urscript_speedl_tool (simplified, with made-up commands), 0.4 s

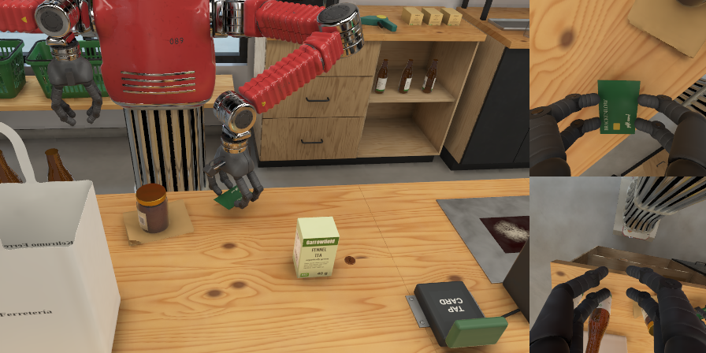R -418 540 929, 0 100 0, 94 0 33, 24, tips 18 -20 147, 18 20 147, -18 20 146, -18 -20 147. L -42 689 819, -1 100 0, -75 0 67, 46, tips 18 32 132, 18 -30 131, -18 -30 130, -18 31 131. Camera 730, 3 60 80, 100 -5 0

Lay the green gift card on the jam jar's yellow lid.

right: speedl(in_tool([0.000, 0.000, 0.000, 0.00, 0.00, 0.00]), a=5)
right: rq_move(206)
right: set_thumb([0.000, 0.000, 0.000])
right: set_index([0.000, 0.000, 0.000])
right: set_middle([0.000, 0.000, 0.000])
right: set_ring([0.000, 0.000, 0.000])
left: speedl(in_tool([0.037, 0.020, -0.179, 0.00, 0.00, 0.00]), a=5)
left: rq_move(191)
left: set_thumb([0.000, 0.000, 0.000])
left: set_index([0.000, 0.000, 0.000])
left: set_middle([0.000, 0.000, 0.000])
left: set_ring([0.000, 0.000, 0.000])
